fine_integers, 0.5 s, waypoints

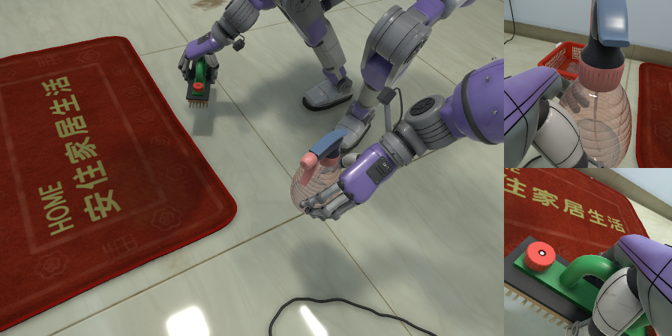R 386 -243 127, 1 0 -100, 83 -55 1, 48, tips 16 12 124, 22 74 126, 5 75 125, -12 75 122. L 415 269 244, 29 -53 -80, -87 -49 0, 81, tips 14 -1 124, 21 -96 125, 4 -97 125, -12 -91 122. Base. Camera 773 494 775, -40 -47 -78, -83 56 9
38596,-24267,12699,27659,14808,97,4761,1613,1180,12448,2236,7417,12576,465,7465,12518,-1197,7502,12160,41462,26904,24360,23341,-13674,7788,8067,1444,-89,12417,2071,-9614,12523,428,-9699,12514,-1247,-9075,12202,0,0,0

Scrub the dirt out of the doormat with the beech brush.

38621,-24253,12780,27660,14812,72,3261,1713,5480,11148,2062,4640,11746,477,6024,12090,-1197,6902,12060,41471,26926,24349,23338,-13670,7783,6577,1732,-4489,11716,1990,-6715,12515,429,-8193,12440,-1215,-8679,12251,8688,-1561,2551
